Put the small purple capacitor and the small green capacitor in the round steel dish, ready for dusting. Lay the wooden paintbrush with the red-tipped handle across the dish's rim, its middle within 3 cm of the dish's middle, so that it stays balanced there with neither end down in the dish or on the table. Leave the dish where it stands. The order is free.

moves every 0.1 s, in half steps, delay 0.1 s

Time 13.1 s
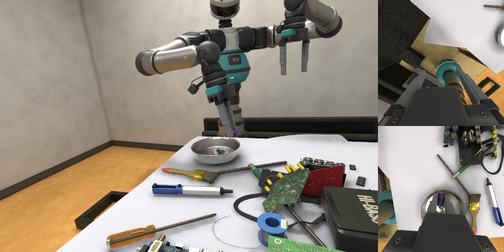C515 R520548400519597485442499418017e458488454 L591513450500600500404500471080e644473488

R427542530502488500500
R453554519502492502500
R478554509
R494542502
R498526500
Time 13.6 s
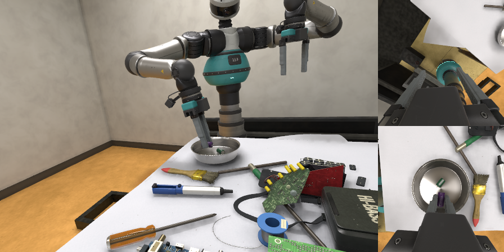C515 R504560407520597488450499413017e448488464 L591513450500600500404500471080e644473488

R500512500
hold
hold
R500500500500500498514
R500500500500500498511
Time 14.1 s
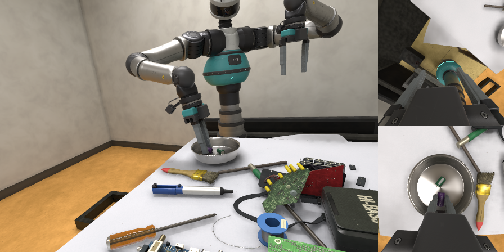C515 R504562407520597488450499413017e448488464 L591513450500600500404500471080e644473488

R500500500
hold
R500496500
R498474498
R494448492500500502500
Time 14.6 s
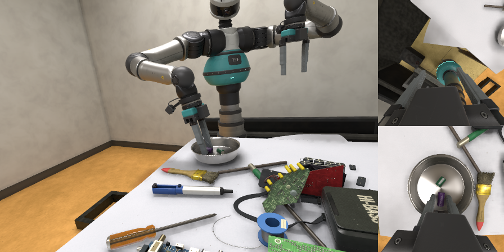C515 R504561407520597488450500413028e448488464 L591513450500600500404500471080e644473488

R475440473504498508500
R457446451508498514506
R442474434511498520500
R438502428511496522500
R442528436511496520500
